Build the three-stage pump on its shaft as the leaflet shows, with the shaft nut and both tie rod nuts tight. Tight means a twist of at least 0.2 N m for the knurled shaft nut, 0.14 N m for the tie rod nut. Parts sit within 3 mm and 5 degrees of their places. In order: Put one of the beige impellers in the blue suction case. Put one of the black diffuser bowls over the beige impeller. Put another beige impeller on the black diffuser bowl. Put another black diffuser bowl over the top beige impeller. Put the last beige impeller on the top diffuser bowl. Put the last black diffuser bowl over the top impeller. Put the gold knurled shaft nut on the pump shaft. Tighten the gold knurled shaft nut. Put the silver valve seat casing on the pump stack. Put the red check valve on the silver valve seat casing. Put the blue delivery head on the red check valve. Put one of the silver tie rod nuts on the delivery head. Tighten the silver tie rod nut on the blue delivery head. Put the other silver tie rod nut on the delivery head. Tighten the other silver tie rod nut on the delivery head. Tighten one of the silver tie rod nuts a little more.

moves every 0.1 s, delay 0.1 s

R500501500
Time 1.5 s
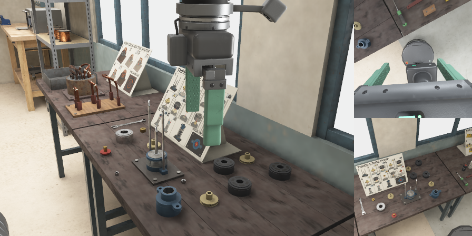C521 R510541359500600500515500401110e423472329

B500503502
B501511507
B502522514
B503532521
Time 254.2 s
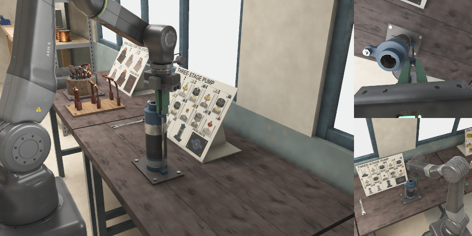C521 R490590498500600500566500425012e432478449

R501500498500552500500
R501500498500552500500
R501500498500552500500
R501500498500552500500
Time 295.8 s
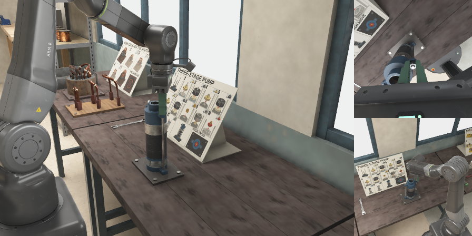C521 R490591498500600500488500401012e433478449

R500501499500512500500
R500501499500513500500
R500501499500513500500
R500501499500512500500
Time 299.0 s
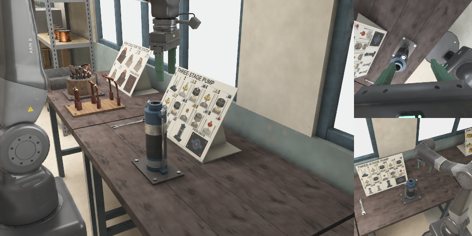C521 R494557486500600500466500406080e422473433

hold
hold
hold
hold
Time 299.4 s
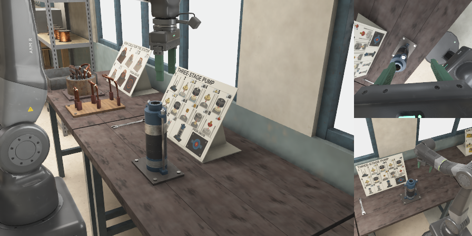C521 R494557486500600500466500406080e422473433

hold
hold
hold
hold
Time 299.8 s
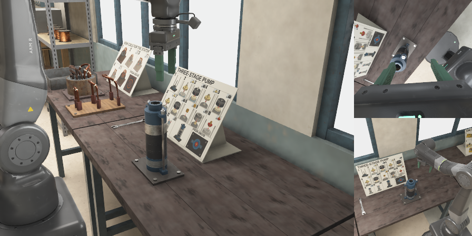C521 R494557486500600500466500406080e422473433

done
